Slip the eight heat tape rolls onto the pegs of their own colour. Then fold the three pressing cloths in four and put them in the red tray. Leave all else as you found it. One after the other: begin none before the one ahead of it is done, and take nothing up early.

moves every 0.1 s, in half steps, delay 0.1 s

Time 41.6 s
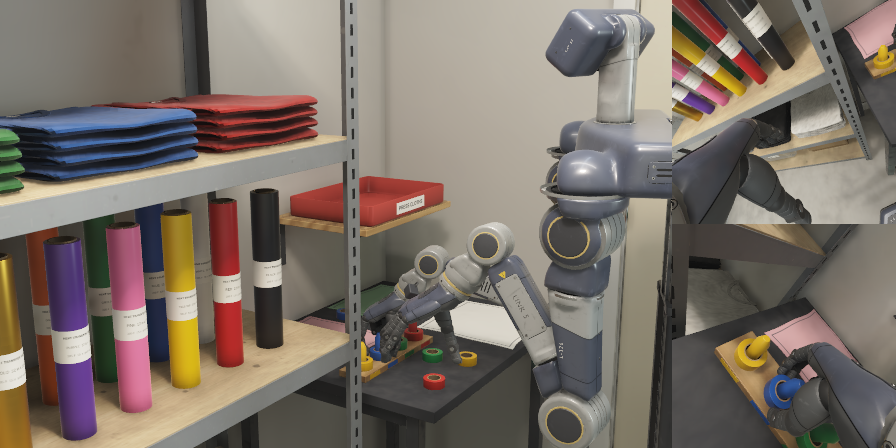C513 R520671691500600500403500525050t514515624i524579626m506580625r490543556l478541551e614646662 L533633588500600500597500475096t515512623i521394624m504394625r487393622l472396602e591646555

Rm500509500r500499505l501498505
Rr500499503l500499503
Rr500500502l500500502
Rr500500502l500500502
Rr500500502
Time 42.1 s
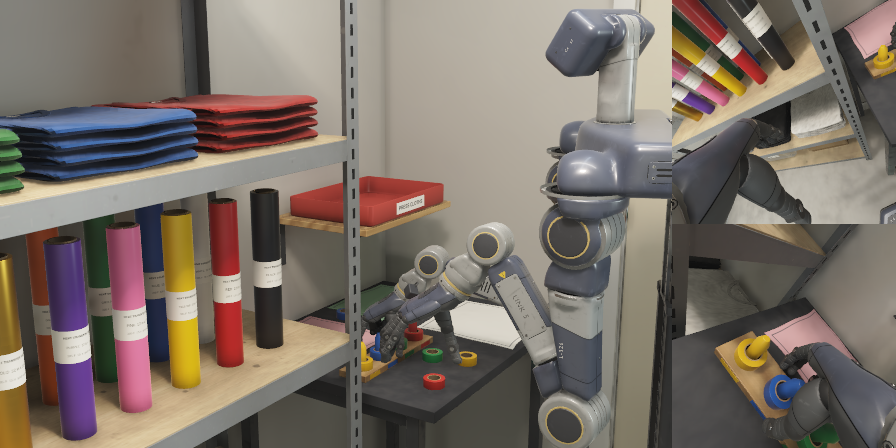C513 R520671691500600500403500526070t515504624i524589626m506589625r490541562l478539557e614646662 L533633588500600500597500475096t515512623i521394624m504394625r487393622l472396602e591646555

Rr500500502l501500502
Rr500500502
Rr500500502l500500502
R502488500t500499500i500501500m500501500r500500502
R502472500
R502450500r500499501
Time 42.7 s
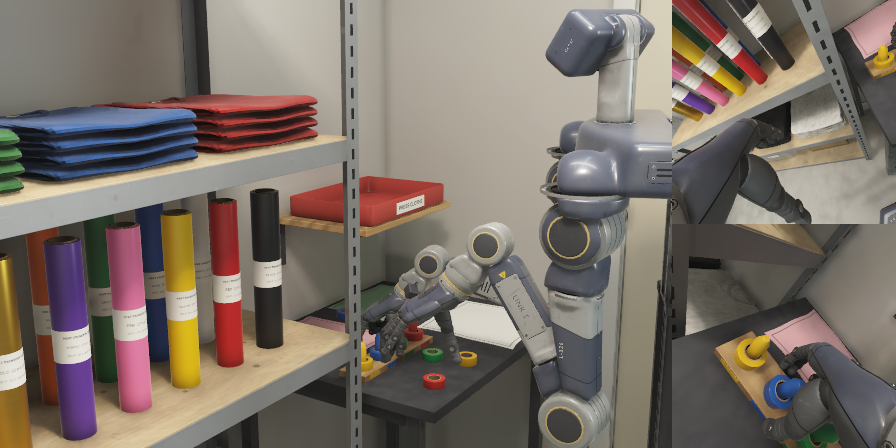C513 R520669691500600500403500526071t515504624i524590626m506589625r490541565l478539559e613646662 L533633588500600500597500475096t515512623i521394624m504394625r487393622l472396602e591646555

R504432498
R513432485
R530446466
R545466451
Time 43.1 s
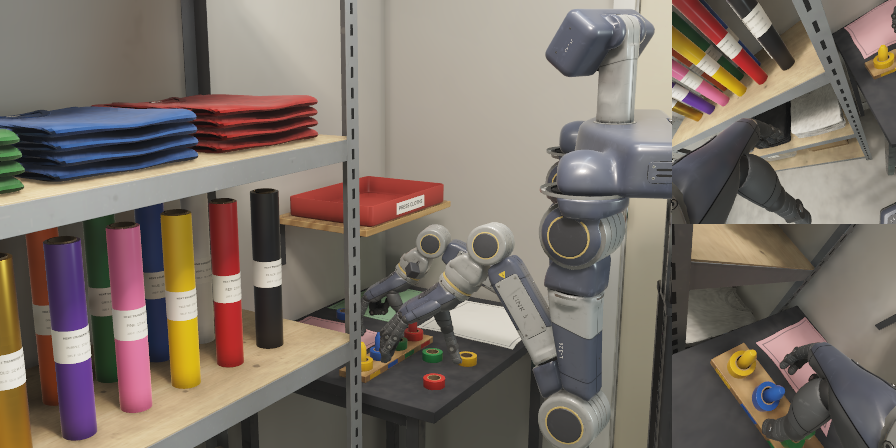C513 R522656689500600500403500526071t515503624i524590626m506590625r490540566l478539559e611646664 L533633588500600500597500475096t515512623i521394624m504394625r487393622l472396602e591646555

R553484443
R554500439
R554514439
R554522439
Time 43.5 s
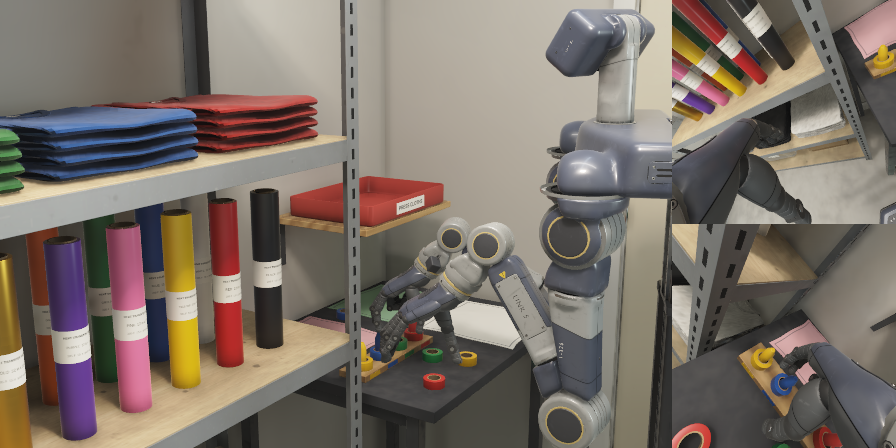C513 R532654676500600500403500526071t515503624i524590626m506590625r490540566l478539559e622646656 L533633588500600500597500475096t515512623i521394624m504394625r487393622l472396602e591646555

R554526439
R548528441
R541532451
R530534466e556478465
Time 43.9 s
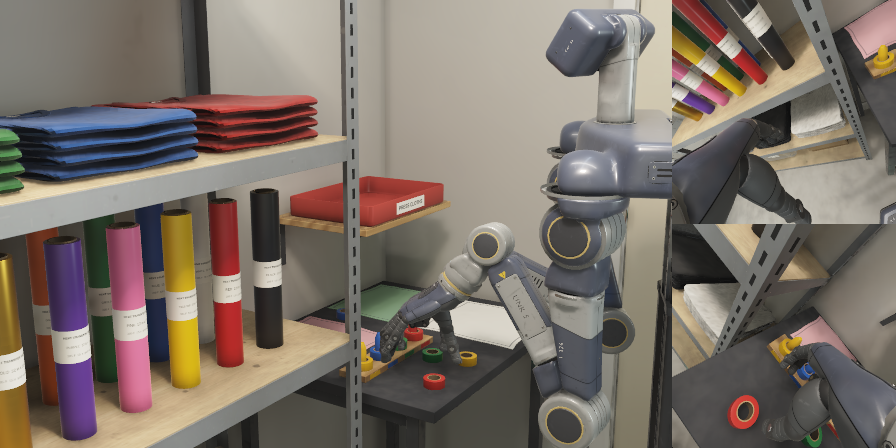C513 R543660663500600500403500526071t515503624i524590626m506590625r490540566l478539559e639642646 L533633588500600500597500475096t515512623i521394624m504394625r487393622l472396602e591646555

R519532479
R509524489
hold
hold
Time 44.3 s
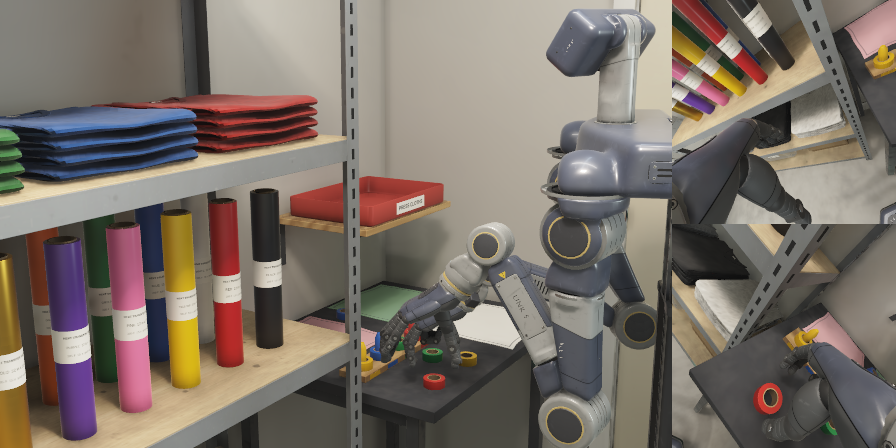C513 R546666659500600500403500525071t515503624i524590626m506590625r490540566l478539559e644640642 L533633588500600500597500475096t515512623i521394624m504394625r487393622l472396602e591646555

hold
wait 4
R502506502
R502514504
R502522504
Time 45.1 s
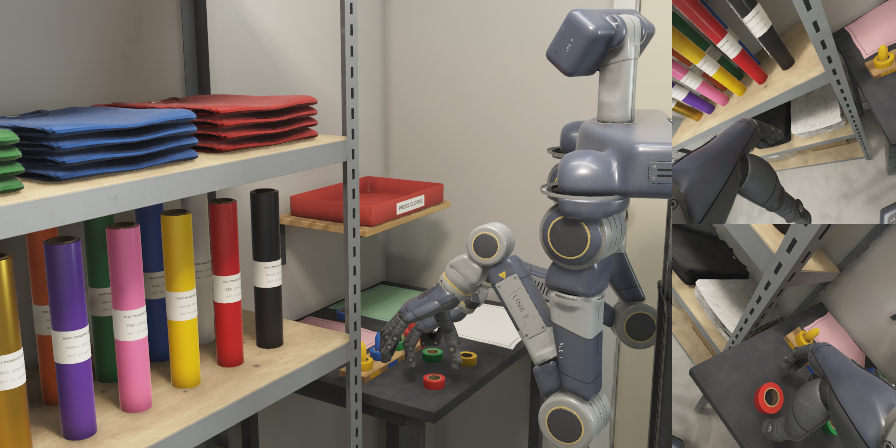C513 R546667659500600500403500525071t515503624i524590626m506590625r490540566l478539559e645639642 L533633588500600500597500475096t515512623i521394624m504394625r487393622l472396602e591646555

R502526502
R502528502
R502526502
R502520500
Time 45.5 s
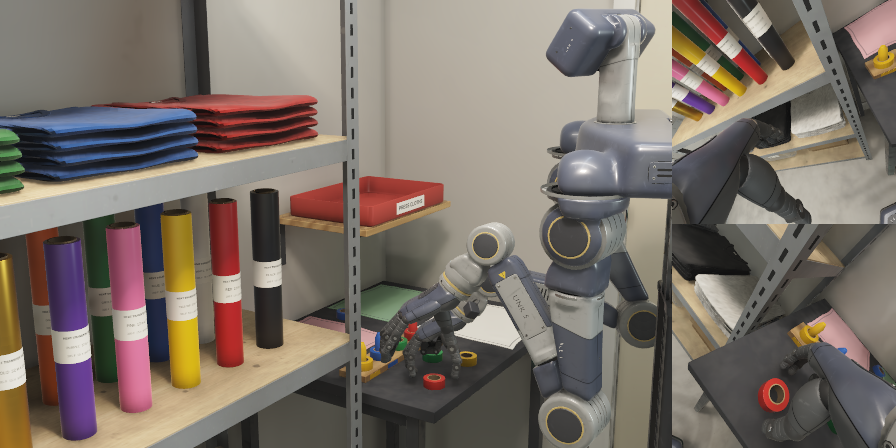C513 R546673660500600500403500526071t515503624i524590626m506590625r490540566l478539559e646638641 L533633588500600500597500475096t515512623i521394624m504394625r487393622l472396602e591646555

R502512500
R502506500
R502502500
hold
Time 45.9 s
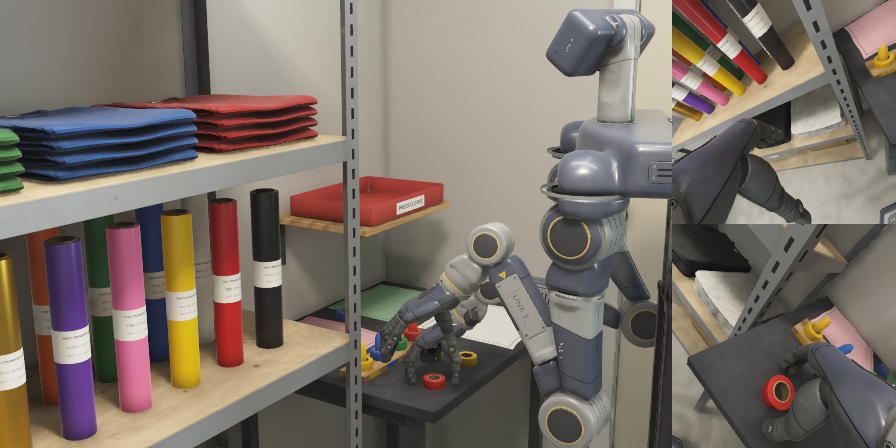C513 R546675660500600500403500525071t515503624i524590626m506590625r490540566l478539559e647638641 L533633588500600500597500475096t515512623i521394624m504394625r487393622l472396602e591646555

hold
Rt500509500i500493500m500492500
Rt500512500i500490500m500488500
Rt500512500i500490500m500488500
Rt500511500i500489500m500488500
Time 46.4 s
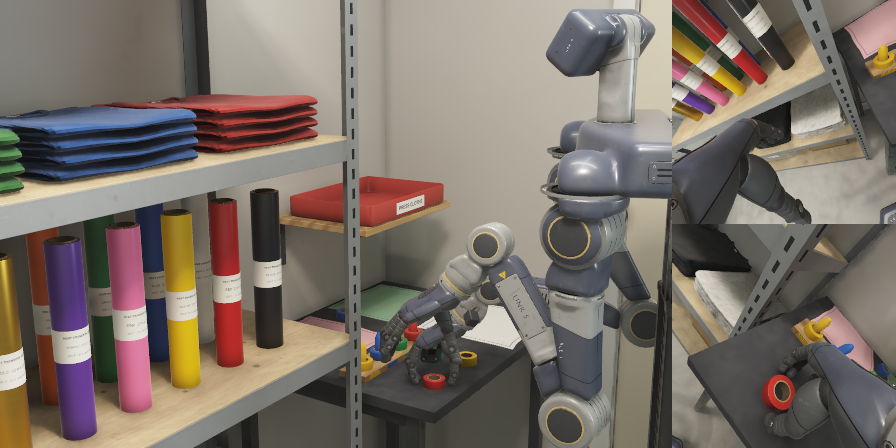C513 R546675660500600500403500525051t515514624i524581626m506579626r490540566l478539559e647638640 L533633588500600500597500475096t515512623i521394624m504394625r487393622l472396602e591646555

Rt500510500i500489500m500495500
Ri500493500m500494500
Rt500501499i499498499m500497499
Rt501508498i499495498m500494498r500500498l501500499
